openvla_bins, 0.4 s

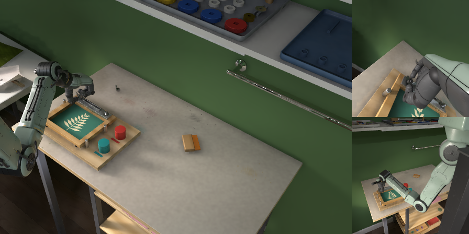R -395 -77 1627, -3 70 71, 60 -56 58, 12, tips 22 34 129, 23 79 131, 8 53 90, -13 48 80. Base. Camera 1148, 5 -72 -69

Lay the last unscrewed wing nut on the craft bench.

128 129 129 128 128 128 11 128 133 129 128 124 128 128 128 128 128 128 128 128 128 128
